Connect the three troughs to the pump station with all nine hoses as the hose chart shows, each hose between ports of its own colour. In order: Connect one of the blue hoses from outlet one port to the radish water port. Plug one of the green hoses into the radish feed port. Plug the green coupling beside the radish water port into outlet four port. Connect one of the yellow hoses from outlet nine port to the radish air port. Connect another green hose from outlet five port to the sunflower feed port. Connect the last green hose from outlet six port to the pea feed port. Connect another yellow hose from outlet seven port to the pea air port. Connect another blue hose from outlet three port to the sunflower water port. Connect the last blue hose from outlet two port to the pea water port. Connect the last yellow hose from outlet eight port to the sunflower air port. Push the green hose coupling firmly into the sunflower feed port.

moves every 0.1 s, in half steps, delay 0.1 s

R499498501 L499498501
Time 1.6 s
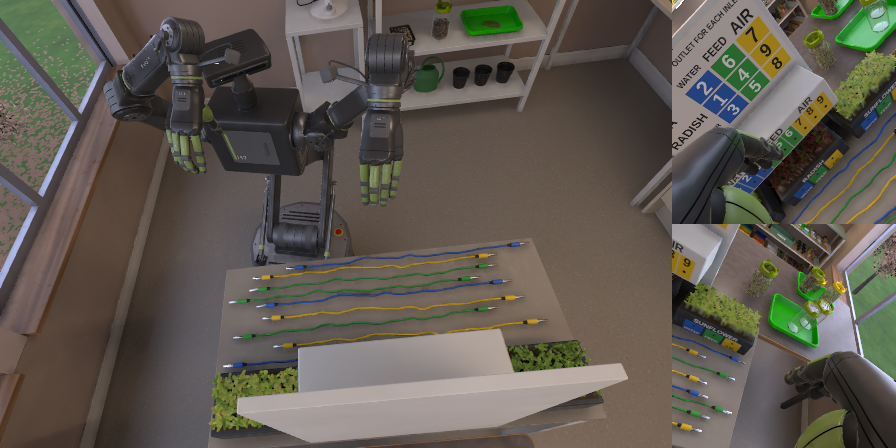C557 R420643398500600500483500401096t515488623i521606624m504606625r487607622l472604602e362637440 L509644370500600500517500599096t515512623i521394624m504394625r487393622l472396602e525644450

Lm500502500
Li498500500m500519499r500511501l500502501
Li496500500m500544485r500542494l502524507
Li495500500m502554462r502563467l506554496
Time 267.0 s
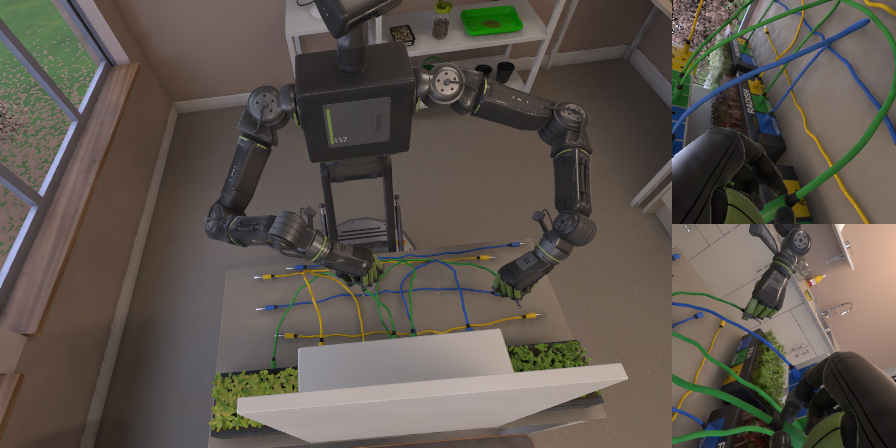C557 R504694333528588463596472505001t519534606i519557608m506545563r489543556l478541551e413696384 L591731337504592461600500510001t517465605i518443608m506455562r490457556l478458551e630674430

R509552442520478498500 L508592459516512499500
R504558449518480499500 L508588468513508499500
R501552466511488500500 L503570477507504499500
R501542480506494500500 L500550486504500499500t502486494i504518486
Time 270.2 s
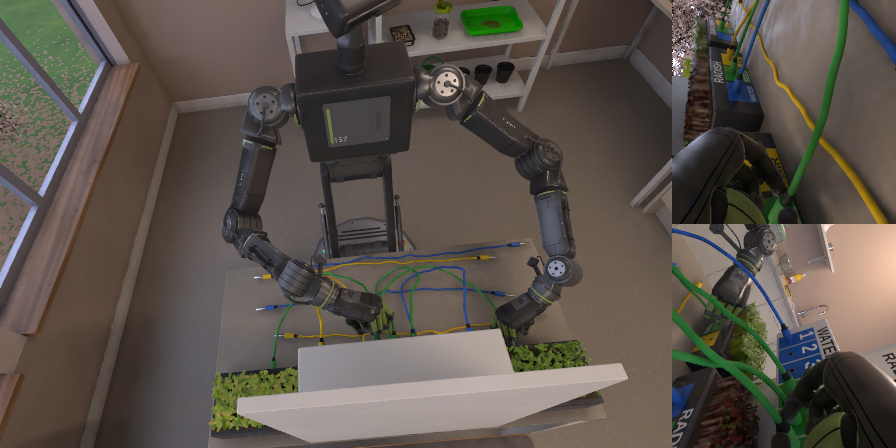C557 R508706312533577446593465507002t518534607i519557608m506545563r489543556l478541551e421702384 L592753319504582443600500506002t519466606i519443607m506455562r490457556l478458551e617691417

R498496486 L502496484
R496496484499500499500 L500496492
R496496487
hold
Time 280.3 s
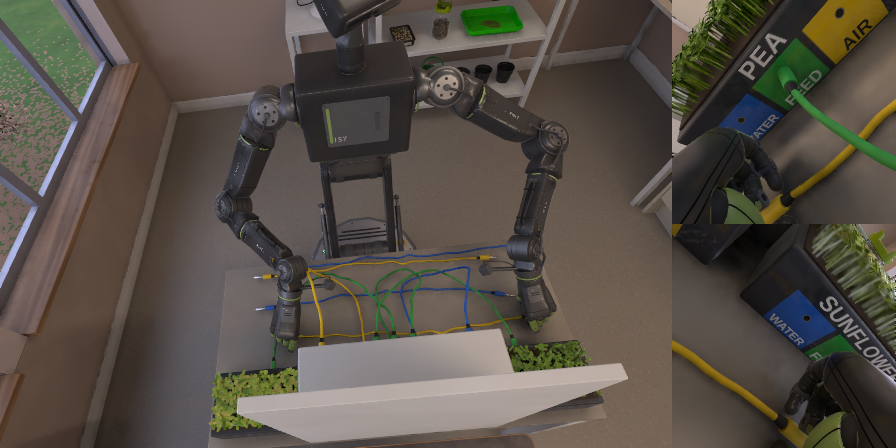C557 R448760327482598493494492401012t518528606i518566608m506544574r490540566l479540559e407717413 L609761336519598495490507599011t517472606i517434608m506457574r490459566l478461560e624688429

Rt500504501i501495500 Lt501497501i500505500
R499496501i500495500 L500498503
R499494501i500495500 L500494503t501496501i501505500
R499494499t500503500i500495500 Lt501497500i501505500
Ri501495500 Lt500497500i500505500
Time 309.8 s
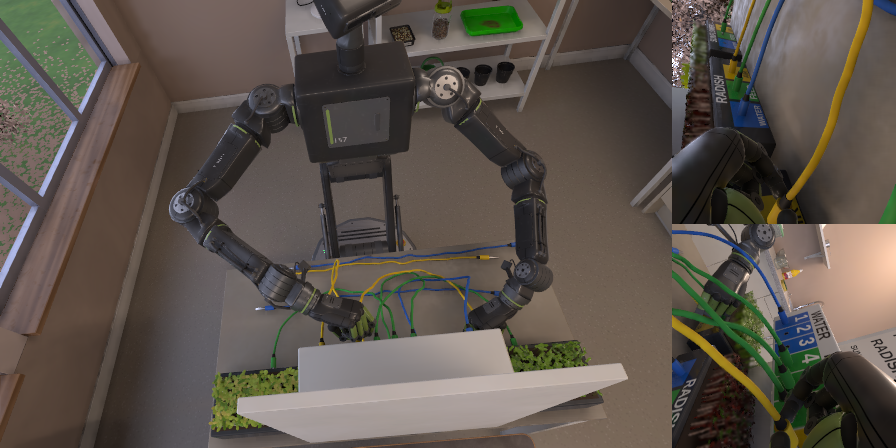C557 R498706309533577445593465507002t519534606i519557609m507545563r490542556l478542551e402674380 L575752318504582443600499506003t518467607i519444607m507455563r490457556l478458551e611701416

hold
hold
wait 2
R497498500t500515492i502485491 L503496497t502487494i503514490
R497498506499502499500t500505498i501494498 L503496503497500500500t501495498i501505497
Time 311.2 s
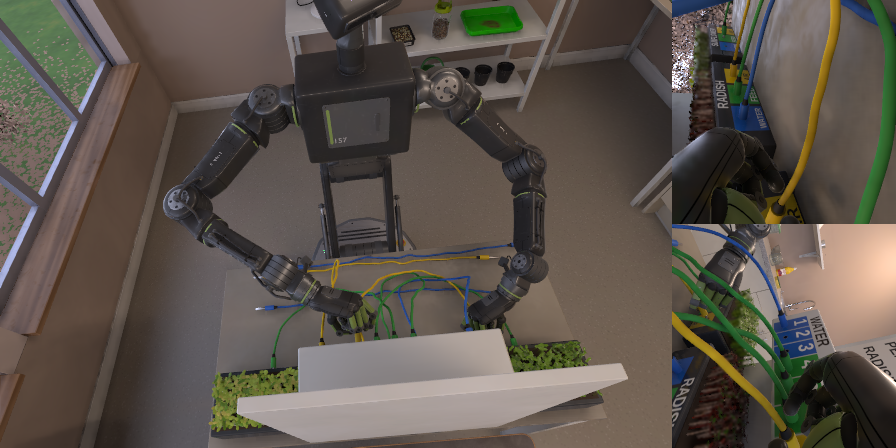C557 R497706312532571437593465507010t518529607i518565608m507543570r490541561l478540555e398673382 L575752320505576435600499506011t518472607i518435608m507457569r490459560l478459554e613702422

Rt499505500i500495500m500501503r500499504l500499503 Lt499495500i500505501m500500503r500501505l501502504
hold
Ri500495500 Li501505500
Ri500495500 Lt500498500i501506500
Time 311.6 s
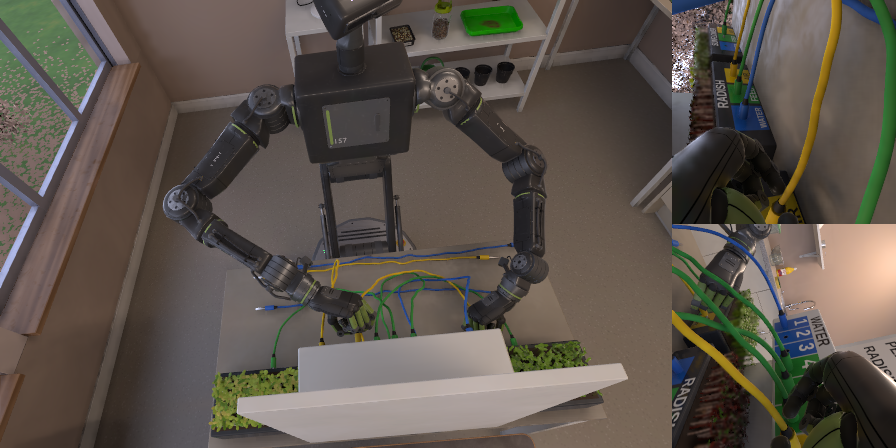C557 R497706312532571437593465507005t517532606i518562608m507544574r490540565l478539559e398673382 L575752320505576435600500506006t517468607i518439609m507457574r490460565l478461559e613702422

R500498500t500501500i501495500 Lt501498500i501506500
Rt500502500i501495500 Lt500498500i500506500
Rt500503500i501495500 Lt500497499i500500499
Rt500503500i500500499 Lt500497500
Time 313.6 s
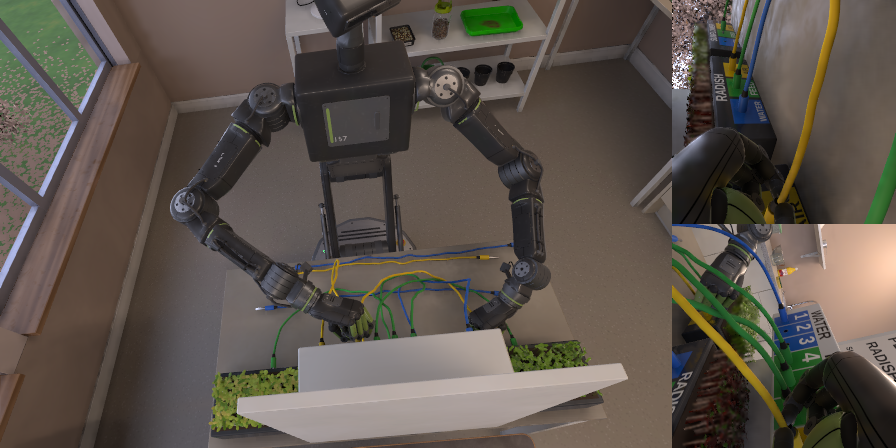C557 R498707308532572438593465508000t518538604i519553606m507545563r490541557l478541551e402675381 L575753316504577436600499506000t519462604i519447605m507455563r490458556l478458551e610703417

Li504521487
hold
hold
R497494491t502520488i504481487m500500501r500501500l500500501e494486500 L502494490t502481490i504519489m500501501r499500500l500500501
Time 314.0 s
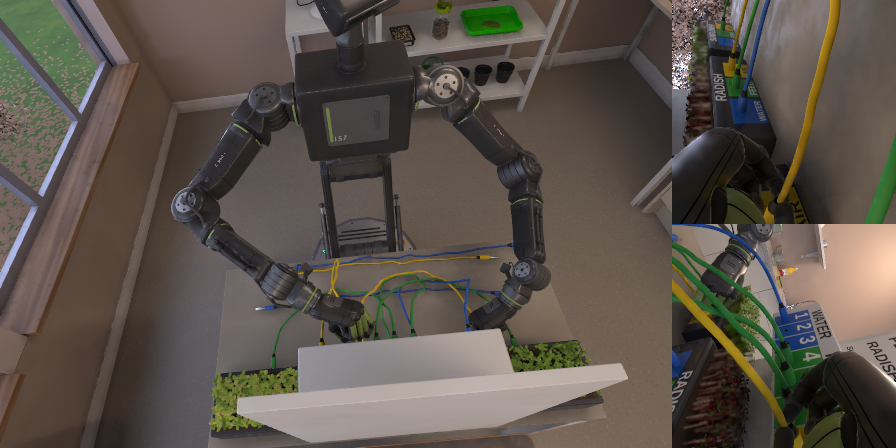C557 R498707308532572438593465508000t518538604i520553606m507545563r490542556l478542551e402676380 L575753316504577436600499506000t519462603i520447605m507455563r490458556l478458551e609703417

R498492507t500509495i501493495m500499505r500500503l501499503 L500496503t500492497i501507496m500501505r500500503
R498486513t500495501i499508501m500499509r500498508l501498507 L500490511t499504502i499492501m500503508r500502508l501502504
R498476518t499491502i498513501m500498506r500499505l500499504 L500478517t499509503i498487501m500501506l501503507e521484513
R498458530t500489503i498513501m500500502 L498460527t499511504i498487502r500501503
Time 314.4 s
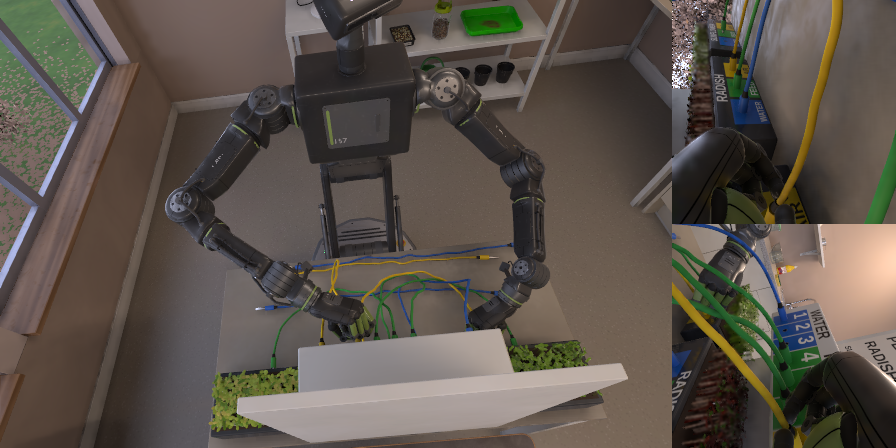C557 R498706308532571437593465507000t518535605i519557607m507543570r490541562l479540556e400673381 L575752317505576436600499506000t518465605i519443606m507457569r490459561l478460554e611702419

R493448542501500501500t500493501i499507500m499500502r500500502l500500502 L496448537501500501500t500507501i499493501m499499504r500500502
R478446546505506509500t500498500i500501500m499501504l500500502 L498440535506494500500t500502499i500499500r500500502l500500502
R458450546511512517500 L496436528510488502500t500499499
R445458544516516523500m500500502r500500502l501500501 L497440523514482503500i500501500m500500501r500500502
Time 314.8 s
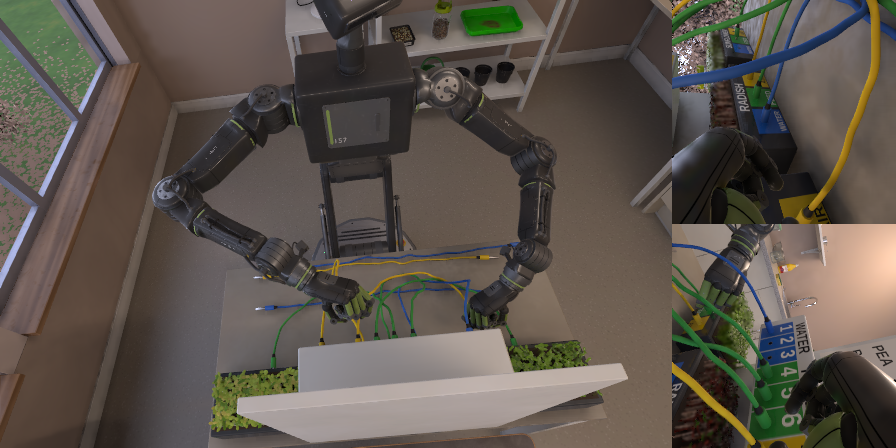C557 R494696317527574438595469504013t517527607i517567608m506543573r490541564l478540558e395666383 L575741324506578437600499510013t518473607i517433608m506456573r490460565l478461559e618696424

R438466542519518523500 L498444521517480503500
R432474542519520523500 L501450521517478503500
R430482542521524522500l500499501 L505456523517474506500
R428492538519528515500e474472530 L512464524515470507500e507486502
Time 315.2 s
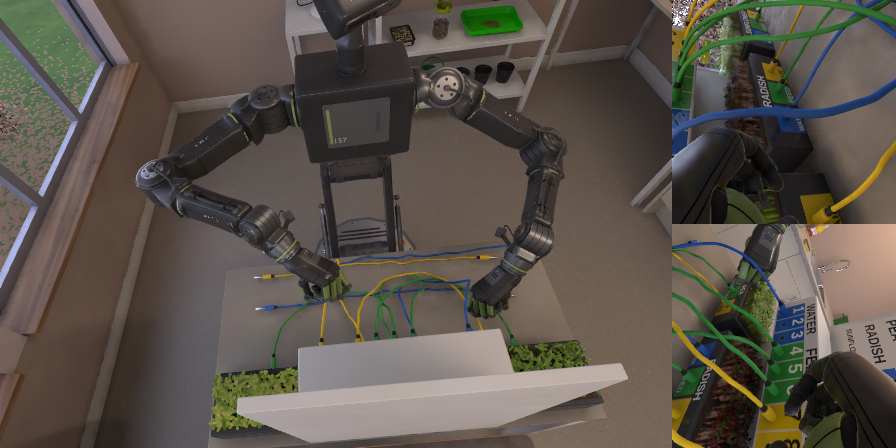C557 R479690326505584446598486487012t517527607i517566608m506543574r490541566l479540559e388657389 L576730329513585449597500525012t517472607i517434608m506457574r490460566l478461560e622690425

R430502534520530509500 L516470526514468509500e515480516
R429510529518530505500 L521480527514466509500
R431516527517532500500 L525484526513466507500
R433522522514534498500 L525490526513466507500
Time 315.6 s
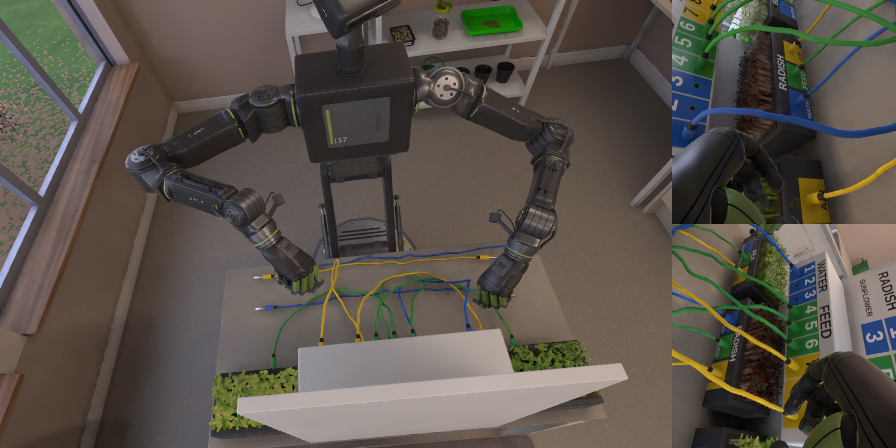C557 R463691333489591459593495464012t517528607i517566608m506543574r490541566l478539560e381653397 L580725335518591462588503548012t517472607i517434608m506457574r490460566l478461560e626685429

R434524521513534496500 L526492528511466509500
R436528520511532495500 L529496528511466509500
R437530518511534495500 L529498528508466509500
R442532517510534493500 L528502526508468509500
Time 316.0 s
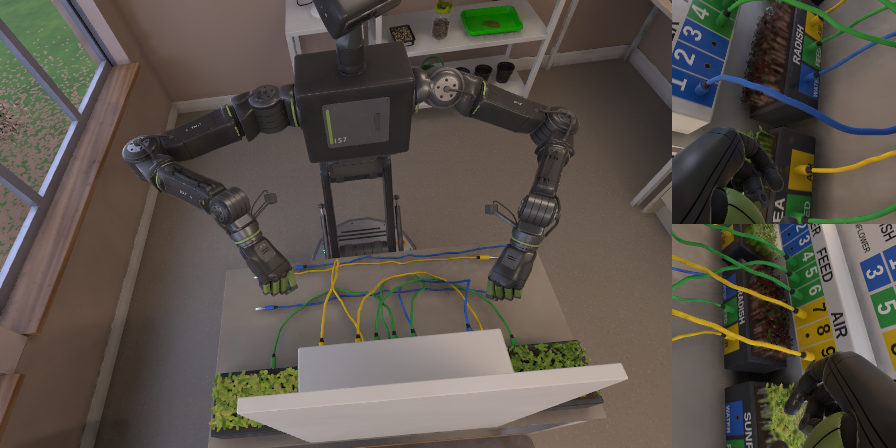C557 R449697338484595472581496441012t517528607i517566608m506543574r490541566l478539560e375655407 L586724341520595475572503569012t517472607i517434608m506457574r490460566l478461560e629681434

R444536517510534493500 L526504525510468507500
R450540517509534495500 L525504523508468506500
R453544517507536493500 L522508523507470507500
R460550519506536494500 L518512522506472506500
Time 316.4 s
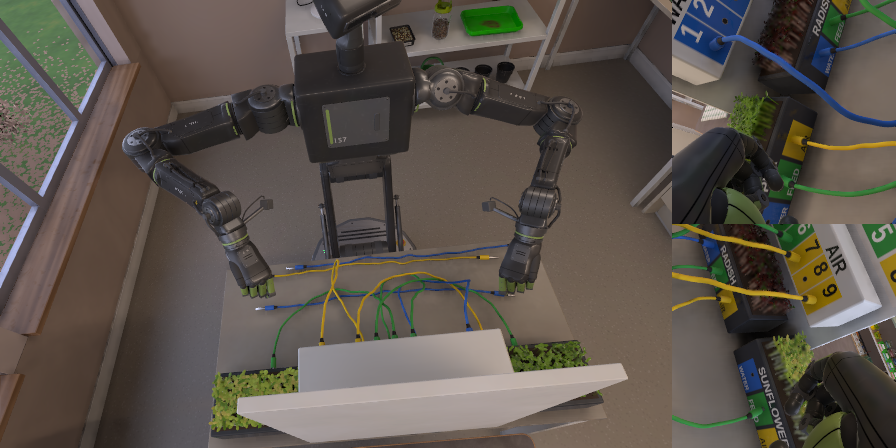C557 R437706341483597483562497422012t517528607i517566608m506543574r490541566l478539560e372657416 L592725346519597486554502584012t517472607i517434608m506457574r490460566l478461560e631678439

R467556518504536496500 L514518520504474504500
R477566516503536497500 L509524519504478504500
R485572517500536497500 L504528516503480503500
R495580518499534499500 L500534514500482500500
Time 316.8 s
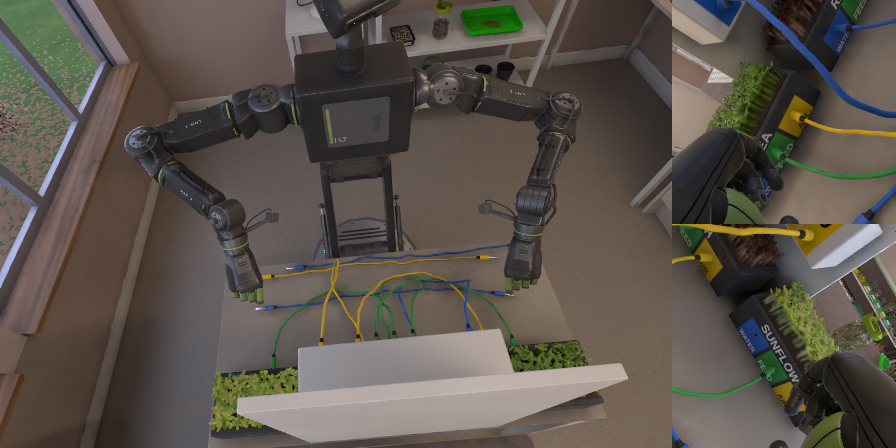C557 R431720345483598491538498408012t517528607i517566608m506543574r490541566l478539560e371659419 L594730350517598492537501593012t517472607i517434608m506457574r490460566l478461560e632676442

R500584517499532499500e512524472 L498542513500484500500
R501578513500526500500 L498544510500488500500
R500566508500520500500 L498544507500492500500
R500554508500512500500 L498538507
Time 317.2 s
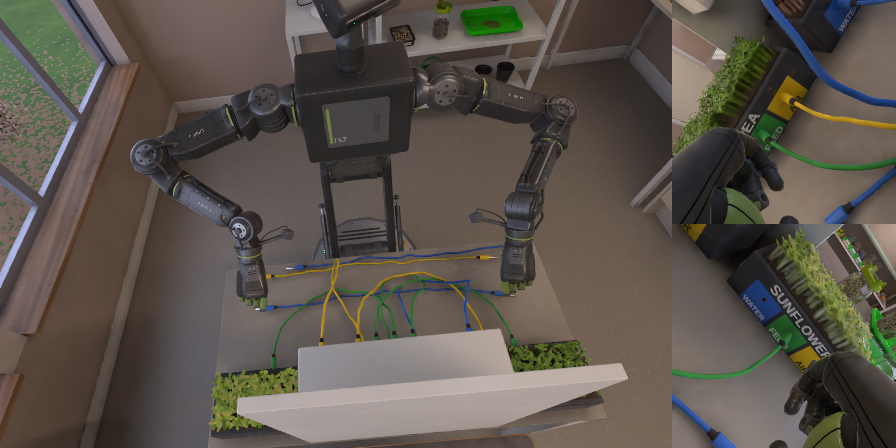C557 R431737348482598495518498402012t517528607i517566608m506543574r490541566l478539560e373664414 L594740352518598494527501596012t517472607i517434608m506457574r490460566l478461560e631680443

R500538506497506500500 L500530506501498499500
R500518503 L500516503
hold
hold
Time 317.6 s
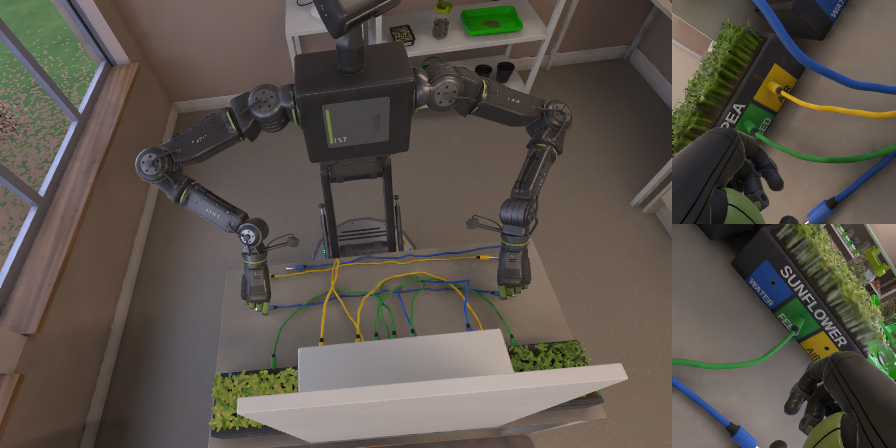C557 R431744348482598495513497401012t517528607i517566608m506543574r490541566l478539560e374668412 L594745353518598495526500597012t517472607i517434608m506457574r490460566l478461560e629684443

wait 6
Re498510507
Re500520511
Re501524513
Re500526517
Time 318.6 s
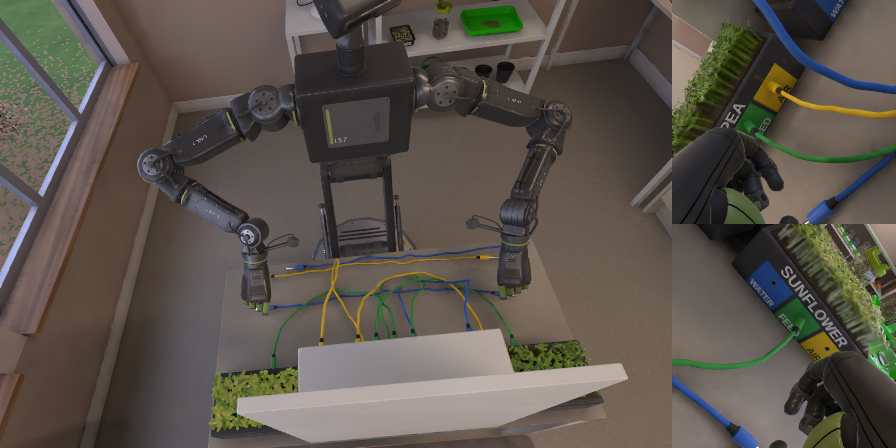C557 R431744348482598495513497401012t517528607i517566608m506543574r490541566l478539560e374670413 L594745353518598495526500597012t517472607i517434608m506457574r490460566l478461560e629684443

R501498501e504528513
Re500522514
Re502524514
Re504528516
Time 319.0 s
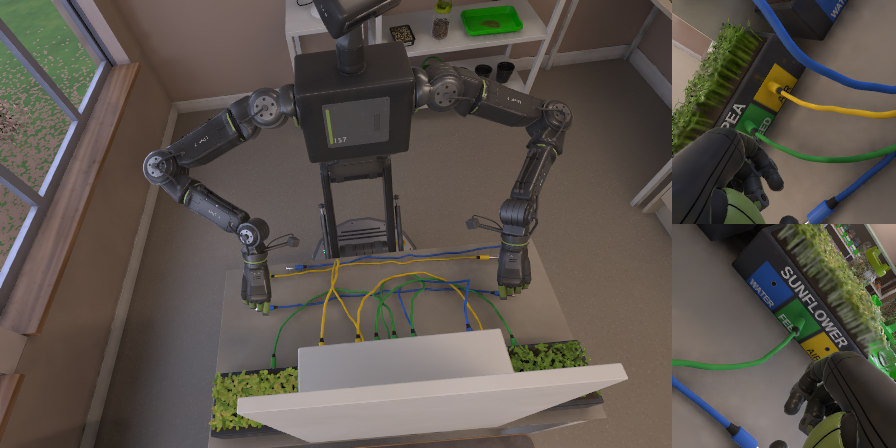C557 R431744348482598495513497401012t517528607i517566608m506543574r490541566l478539560e374676417 L594745353518598495526500597012t517472607i517434608m506457574r490460566l478461560e629684443

Re504528516
Re504526516
Re504524516
hold
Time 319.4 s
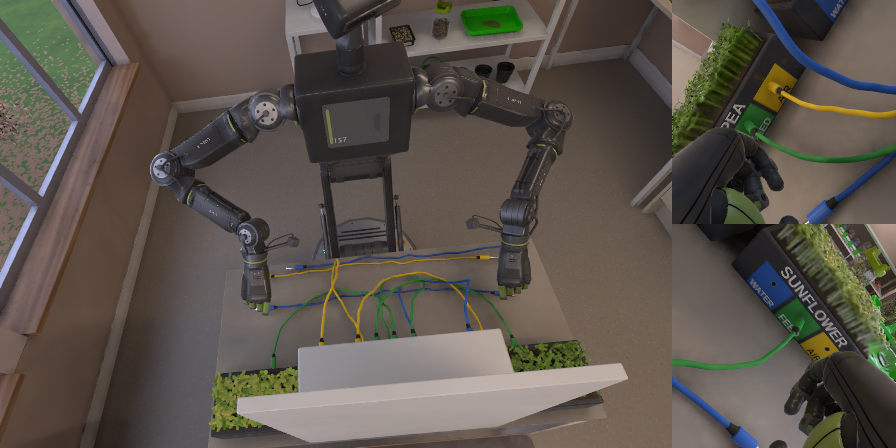C557 R431744348482598495513497401012t517528607i517566608m506543574r490541566l478539560e375681420 L594745353518598495526500597012t517472607i517434608m506457574r490460566l478461560e629684443

hold
hold
R503518503497504500500 L497518503496498501500
R506536503494508500500 L497538503491494503500
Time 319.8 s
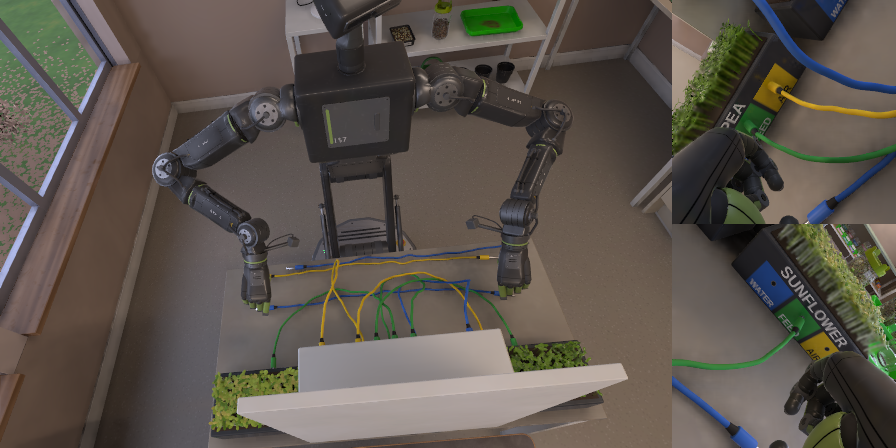C557 R431745348482598494513497401012t517528607i517566608m506543574r490541566l478539560e375683421 L594746353518598495526500597012t517472607i517434608m506457574r490460566l478461560e629684443

R508546503493510498500 L496548504490494501500
R507546502493508498500 L497546503492496500500
R504542502494504500500 L499542501496498501500
R500534503 L500534500497498500500
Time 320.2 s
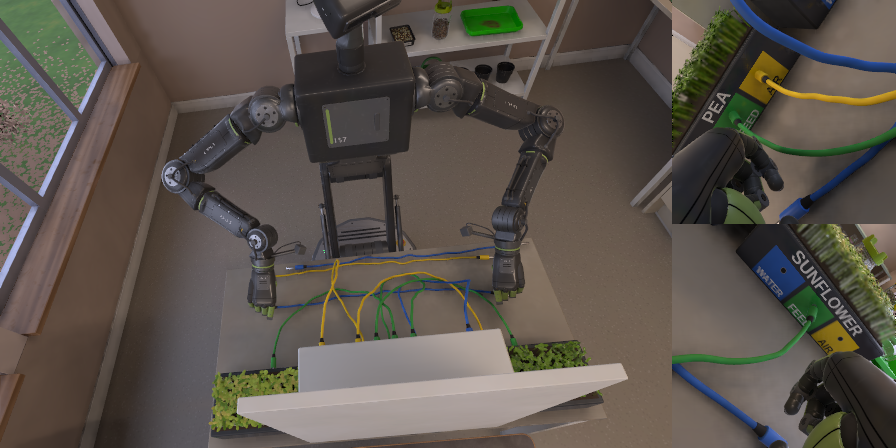C557 R432755348483598491507492401012t517528607i517566608m506543574r490541566l478539560e378690422 L593756353517598490522506597012t517472607i517434608m506457574r490460566l478461560e627689446

R499524501 L499524501
R499516501 L499516501
R499508501
L500504503
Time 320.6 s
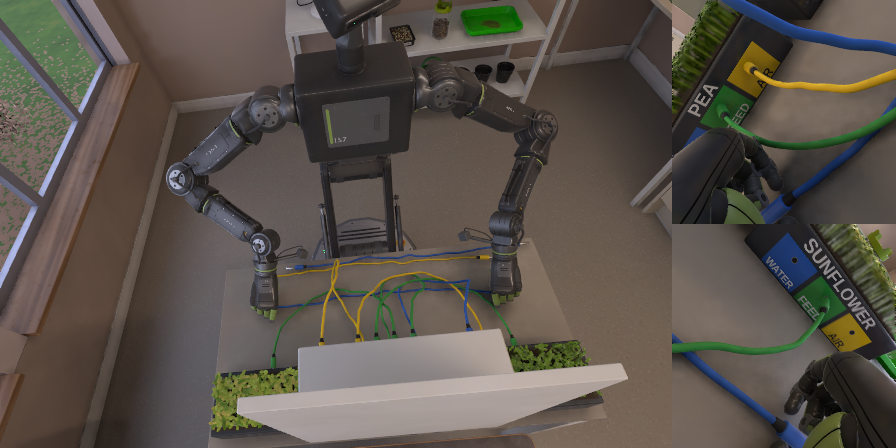C557 R432760348482598490507491401012t517528606i517566608m506543574r490541566l478539560e380693422 L593761353517598489521507597012t517472606i517434608m506457574r490460566l478461560e625693446

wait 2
R500496500t500504500i500495500 L501500501t501496500i501505500
R500492500 L501494501
Rt500504500i500495500 Li500505500
Ri501495500 Lt500498500i500505500
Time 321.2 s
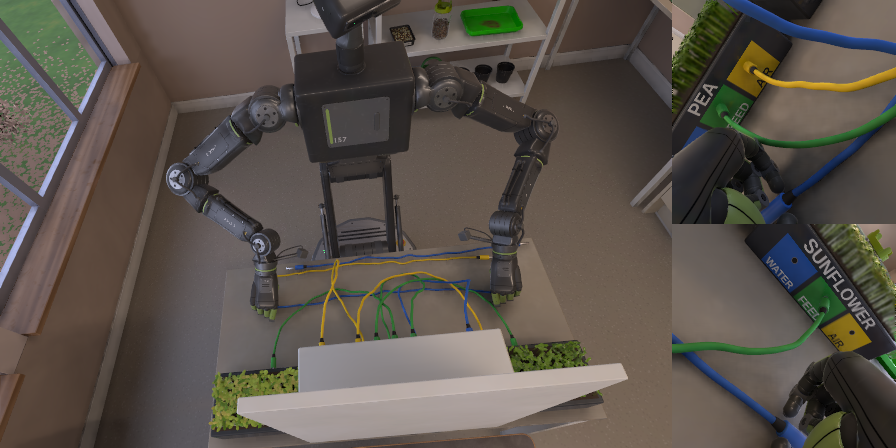C557 R432759348482598491507492401007t517531606i518563608m506543574r490541566l478539560e380693422 L593760353517598489521507597007t517469606i518437608m506457574r490460566l478461560e625693446

Ri501495500 Li500505500
Rt501502500i501495500 Lt500498500i501505500
Rt501503500i500499500 Lt500499499i500503498
R500496503t501505497i501494496m500500499r500500499l501500499 L499496501t501492496i502509495m500500498r500500497l501500498
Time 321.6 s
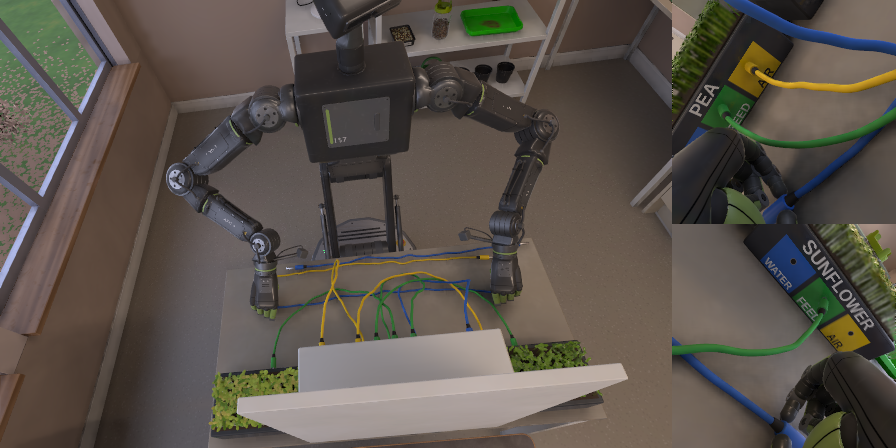C557 R432759348482598490507492401003t517533606i519558609m506543574r490541566l478539560e380693422 L593760353517598489521507597003t517467606i518442609m506457574r490460566l478461560e625693446

R500488503t501511493i502488492m500500497r500500497l501500497 L499486501t502485492i503514490m500500497
R500476503501500501500t502517490i504483488 L499474501501500499500t502483491i503515490m500500497r500500497l501499497
R501464501504500507500i504483489m500500497r500500497l501500497 L497466503503500494500t502482491i503517489m500500497r500500497
R504460502507500510500t502518490i504482489m500500497r500500497l501501497 L494464503504500490500m500500497r500500497l501500498
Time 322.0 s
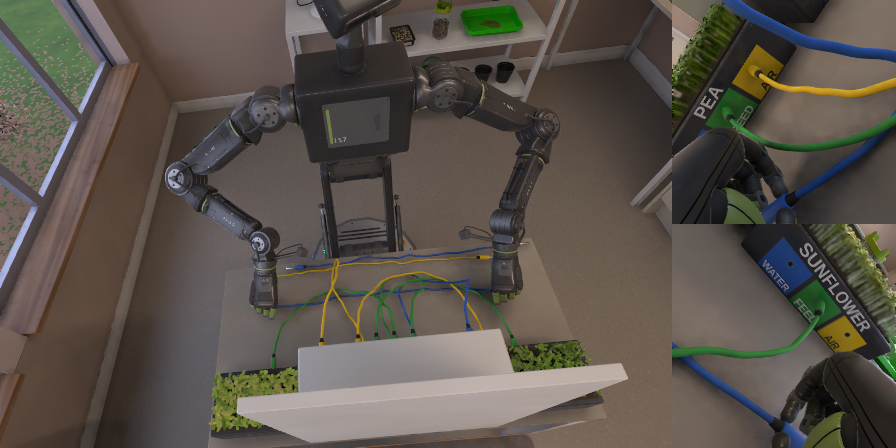C557 R432756348482598491507492401002t518533606i518558608m506543572r490540563l479539557e379692422 L593758353518598490521506597001t518466605i519443608m506457571r490460563l479461557e626692446

R504474502t502519489m500500497 L497474503503500492500m500500497r500500497l500500498
Rm500500497r500500497l500500498 Lm500500497r500500497l500500498
R500498503t501519488m500500497l500500498
Rm500500497r500501497 Lm500500497r500499497l500499498
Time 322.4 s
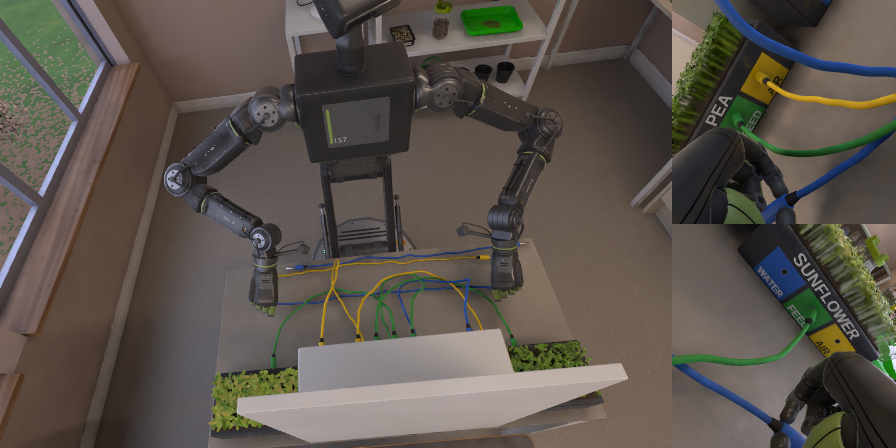C557 R433751348477597494507495400002t518533607i518557608m506543568r490540560l479540554e380691420 L593753353523597492522503598001t518465606i519443608m506456567r490460560l479460554e626690445

R498496504501500501500 L498494504
R500484514503498503500m500501497l500501499 L495482515501496499500
R501472527503496503500 L496470531503494497500m500499498r499499499l500499498
R499462542507494504500r500501499l500501499 L494460549504492496500
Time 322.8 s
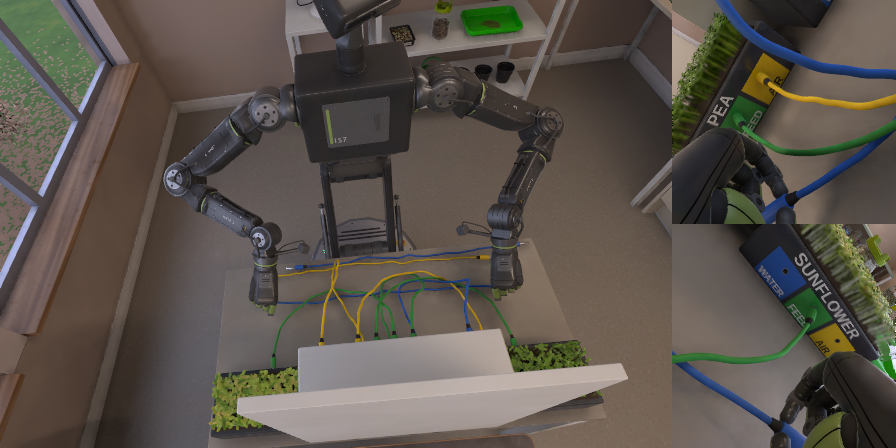C557 R433750350476597495508497400002t518533607i518557608m506544565r490541557l479540552e379691420 L592751354523597493521503598001t518465606i519443608m506456564r490459557l479459552e627690445

R497458555511492506500 L494456564506490494500
R498462562514490506500 L494460572507492493500r500499499
R498470568517490506500i504482488m500501499r499501499l500501499 L494470578507494493500
R497478566522490509500 L495476579513496493500
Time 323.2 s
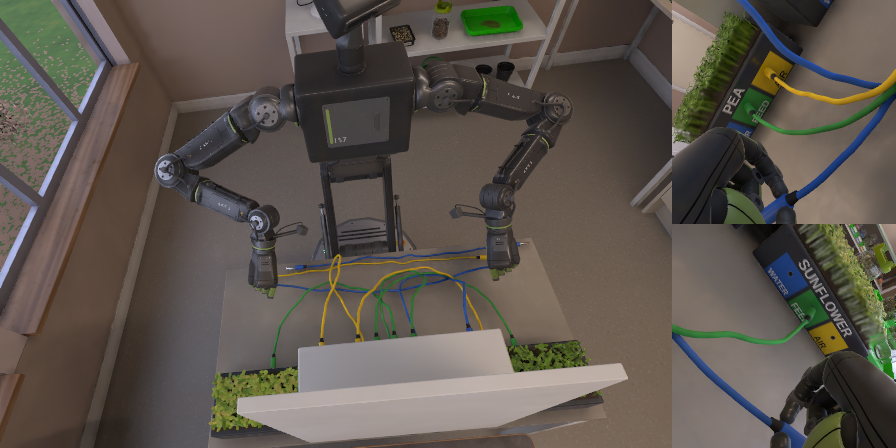C557 R433742361473596500514504401002t518534607i518557609m506544563r490542557l478541551e375684422 L591743367527596498515498599001t518465606i519443608m506455563r490458556l478458551e631680449

R495482565528490509500 L497480578520498492500
R497484558531490509500 L495484571526500492500
R499486551534490509500 L494486561531502492500
R500486547535492508500e505498479 L494486552533502494500
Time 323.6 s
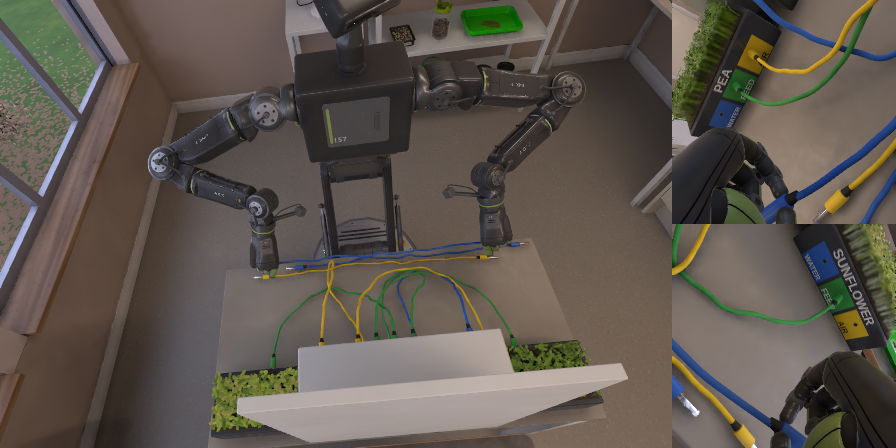C557 R431738375466593515520523405002t518534607i518557609m506545562r490543556l478542551e373679423 L590739384532594510512485598001t518465606i519443608m506455563r490457556l478458551e634668452

R500486544534494509500 L496488548534502495500
R499488537530494508500 L495488541530504497500
R499492531524496505500 L494490531524504496500
R498496518514498503500 L495494518514502498500
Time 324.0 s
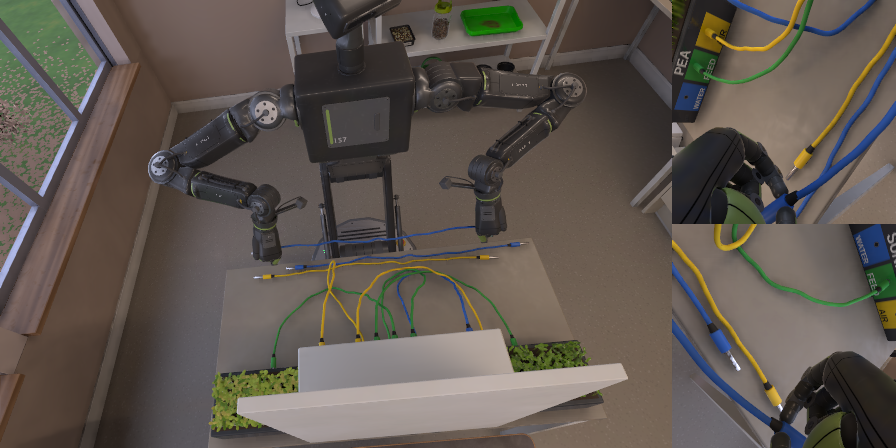C557 R431735385458584534523546414002t518534607i518557609m506545562r490543556l478542551e375680419 L590736395536588531513463592001t518465606i519443608m506455563r490457556l478458551e634670450

R500498506
hold
hold
hold
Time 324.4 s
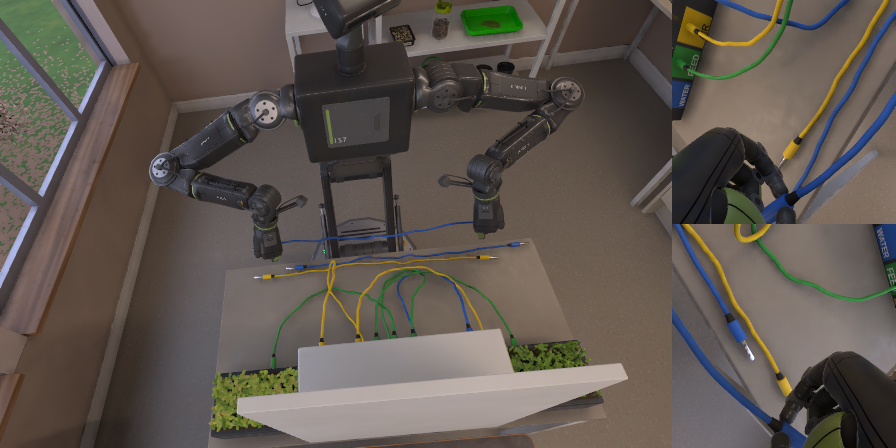C557 R431735388457581539523552418002t518534607i518557609m506545562r490543556l478542551e375681418 L589735398538585536514457589001t518465606i519443608m506455563r490457556l478458551e633672450

hold
hold
R499500501
hold
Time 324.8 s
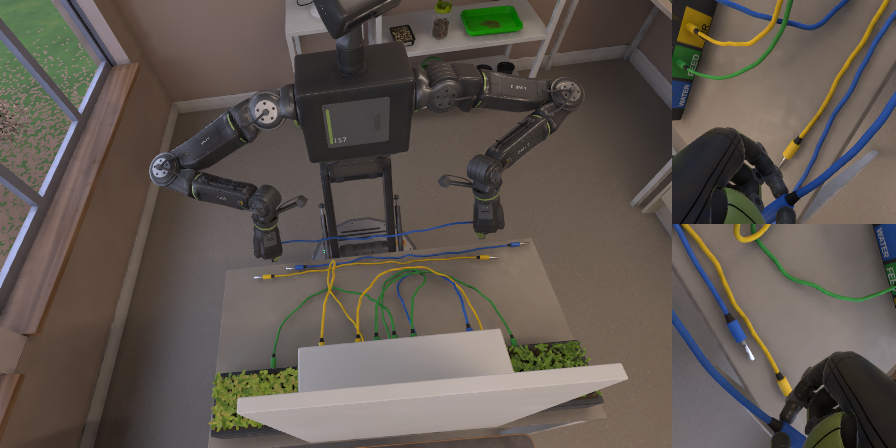C557 R431735388457581539523552418002t518534607i518557609m506545562r490543556l478542551e375681418 L589735397538585536514457589001t518465606i519443608m506455563r490457556l478458551e633672449

hold
hold
hold
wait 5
R500482492500492500500 L499478493503508500500
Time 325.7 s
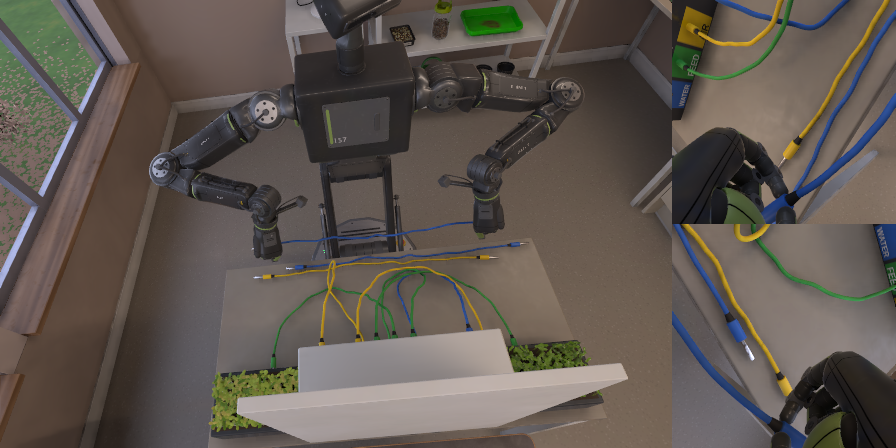C557 R431735388457581539523552418002t518534607i518557609m506545562r490543556l478542551e375681418 L589735397538586536514457589001t518465606i519443608m506455563r490457556l478458551e633672449

R502462479497482500500 L499454482504518499500
R502448468494472500500 L494436470504526499500
R502440462493468498500 L488426464501532499500
R502436462492468497500 L485420461497534500500
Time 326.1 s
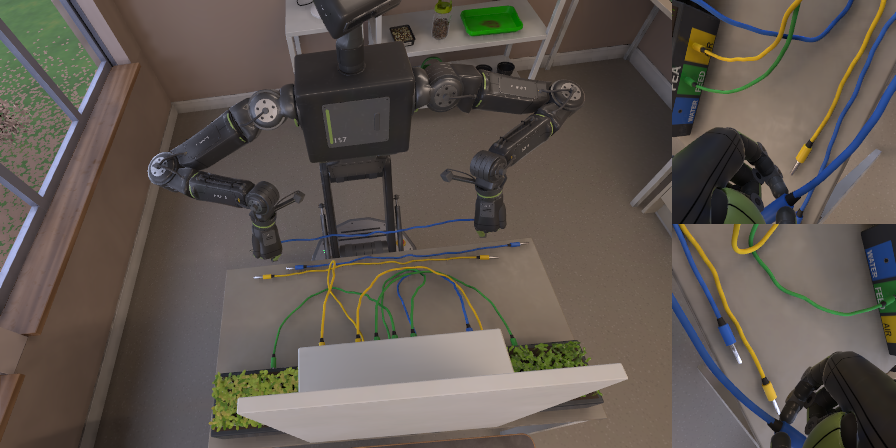C557 R431728383453582532533550420002t518534607i518557609m506545562r490543556l478542551e375679416 L589727394542584533524455586001t518465606i519443608m506455563r490457556l478458551e633673447

R502438462490468496500 L481422463493536501500
R502446465489470494500 L478430463487534504500
R504452469485472493500 L477438464483532508500
R505460470483472491500 L473444465480530511500
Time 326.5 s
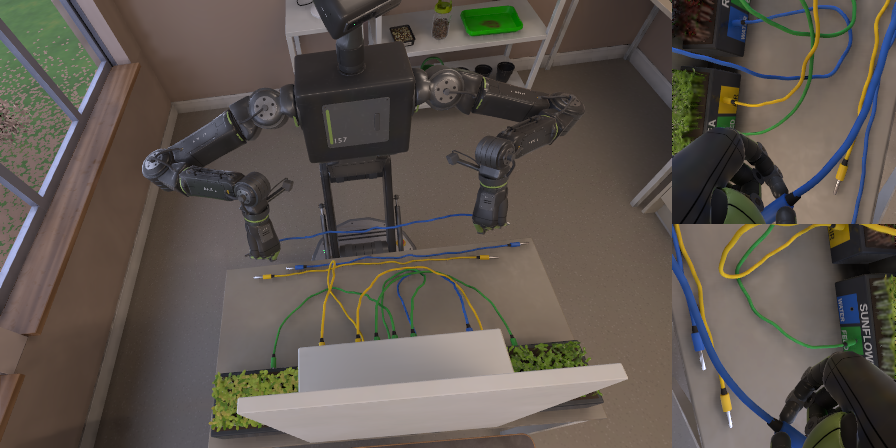C557 R432715374450585514553543427002t518534607i518557609m506545562r490543556l478542551e374674415 L585711384548586516546460579001t518465606i519443608m506455563r490457556l478458551e632676440

R508466473485472490500t500518489i504482487 L468450467480528511500
R511474473485472490500 L461456468480530511500
R512480469485472490500 L457462466480530514500
R514488465486470488500 L453468462481530515500
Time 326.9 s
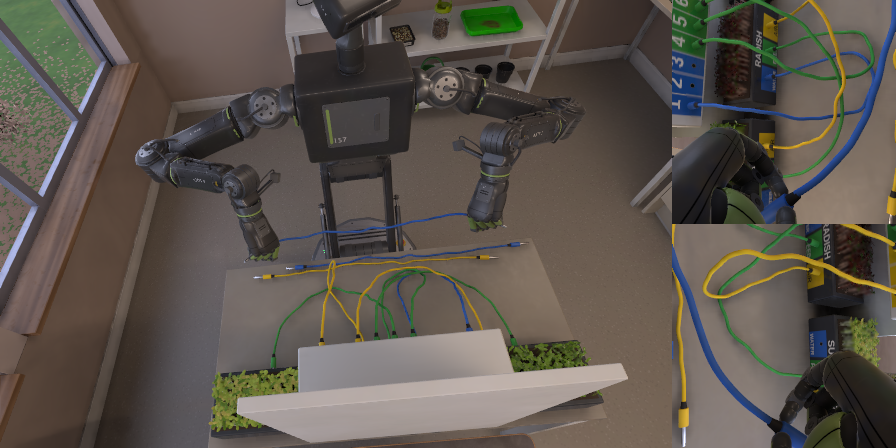C557 R434708367455589493570531436002t517534607i518557609m506545562r490543556l478542551e372669419 L578700375542590492566476571001t518465606i519443608m506455563r490457556l478458551e631676436

R517494459486468488500 L450472459483530514500
R518498455486468488500 L447476456483530514500
R520502454488468487500 L445480453484528515500
R520508451488468487500 L443482452485530517500
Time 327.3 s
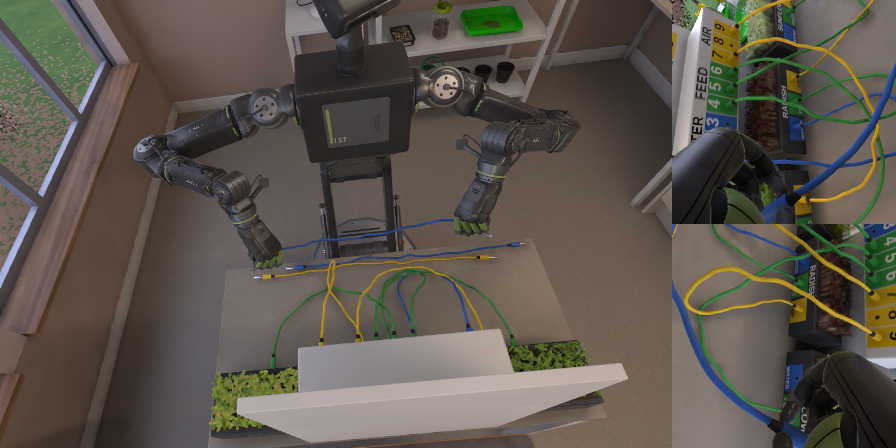C557 R438707357466591475586518452002t517534606i519557609m506545562r490543556l478542551e371668421 L567694365529592472582492557001t518465606i519443608m506455563r490457556l478458551e628681429

R521512450488466487500 L443486449484530518500
R523518448488466487500 L442488448485530519500
R525526448489466488500 L441490446487530518500
R525536448493466490500 L439494445490530518500
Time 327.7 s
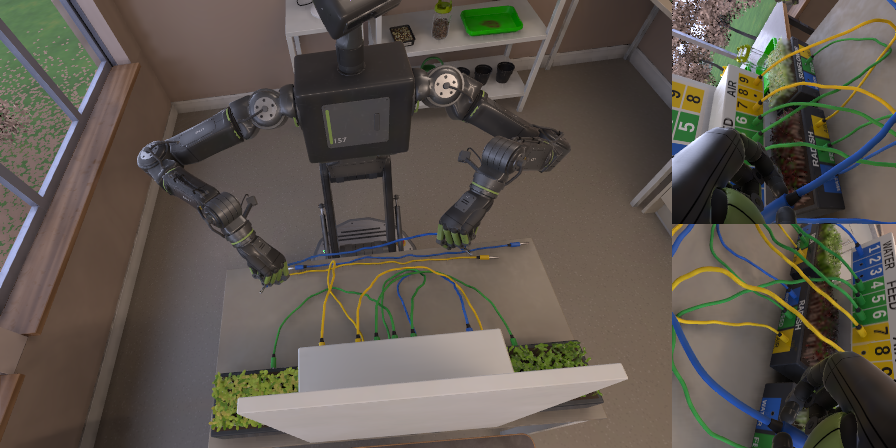C557 R443710345483590460596506473002t517534606i519557609m506545562r490543556l478542551e373672418 L553691353509590458592509537001t518465606i519443608m506455563r490457556l478458551e621688420

R527548447497468491500 L441500443495532521500
R528566446504472496500 L445510442501530521500
R530580447510474499500 L451520439505528520500
R527588453516480499500 L466534435509524516500
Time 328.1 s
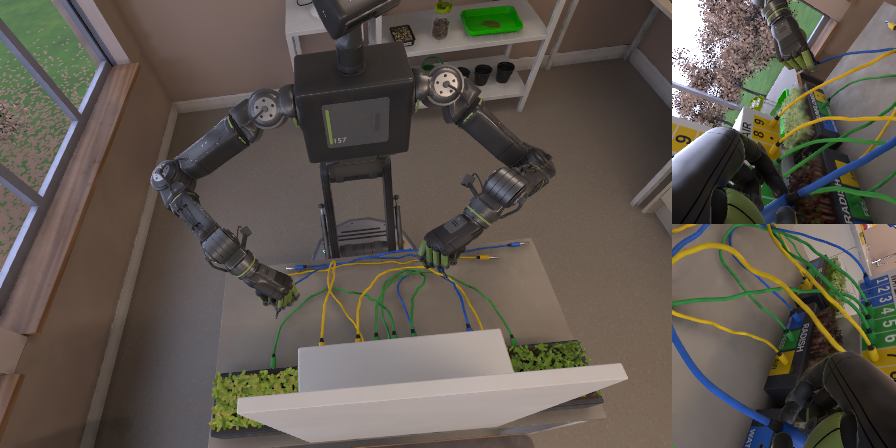C557 R450721332498590457600500496002t517534606i519557609m506545562r490543556l478542551e380683409 L540692340486588455596523515001t518465606i519443608m506455563r490457556l478458551e611694409

R524592458518488499500 L480546436512520510500
R519590462520494501500 L493558440514516506500
R514586468518498502500 L500562448513512502500
R508568476513500502500 L502554462508506500500
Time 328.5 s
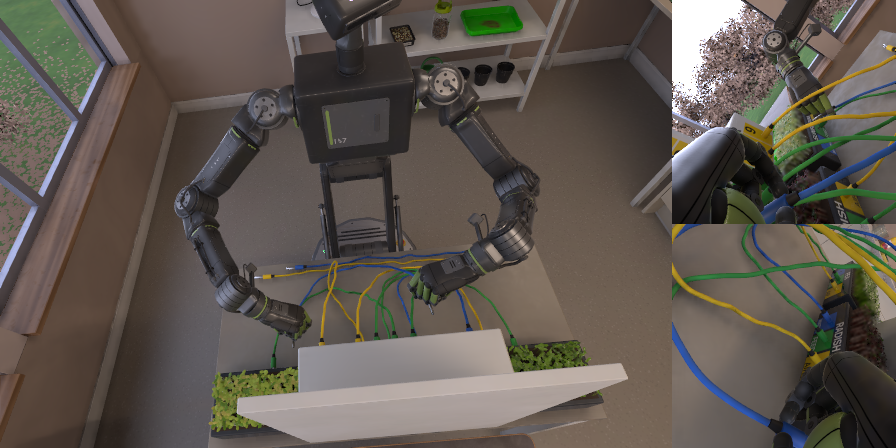C557 R455741323503595470600499507002t517534606i519557609m506545562r490543556l478542551e394693397 L534702326472590467595531503001t518465606i519443608m506455563r490457556l478458551e600697399

R505548485e532510478 L502542479
R502524496 L503522492500500500500
R501506501
R500498503
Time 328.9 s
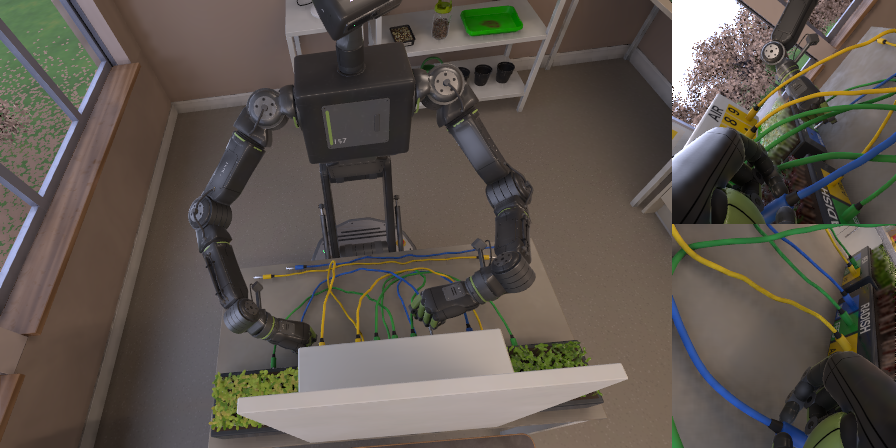C557 R456753318503597476600499507002t517534606i519557609m506545562r490543556l478542551e401697393 L534712320471591472595531501001t518465606i519443608m506455563r490457556l478458551e595698397

hold
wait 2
R501496501
L501498504
R500496503
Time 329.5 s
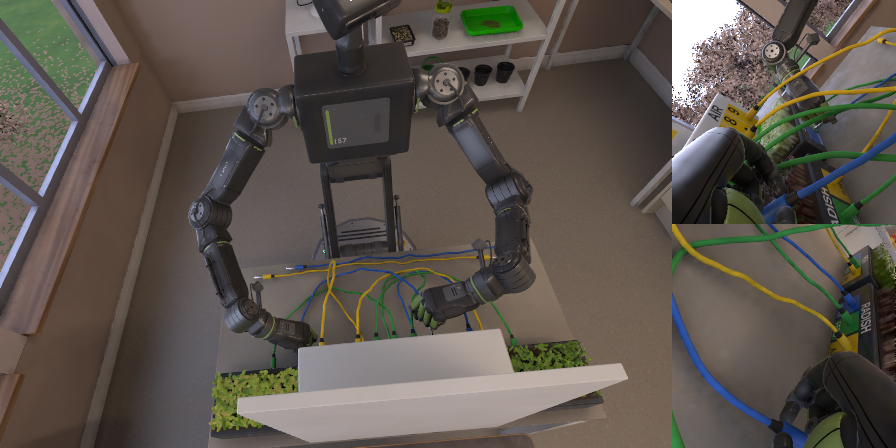C557 R456753318502597476600499507002t517534606i519557609m506545562r490543556l478542551e401697393 L534712320471591472595531501001t518465606i519443608m506455563r490457556l478458551e595698396

R500496503
hold
hold
R499504499 L500498497
R497510494 L500496492
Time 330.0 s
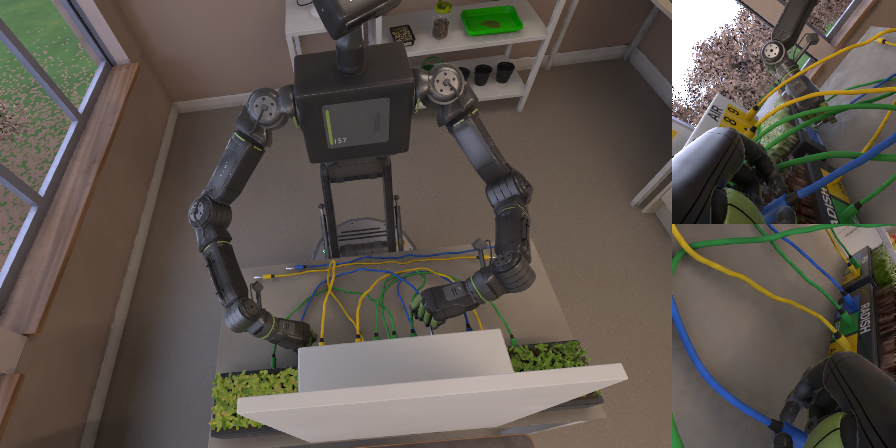C557 R456753319502597476600499507002t517534606i519557609m506545562r490543556l478542551e401697393 L534712320471591472595531501001t518465606i519443608m506455563r490457556l478458551e595698397

R499506490 L499496487
R500498486 L500496486
R502494487500500500500 L502496487
R502494490 L502494490
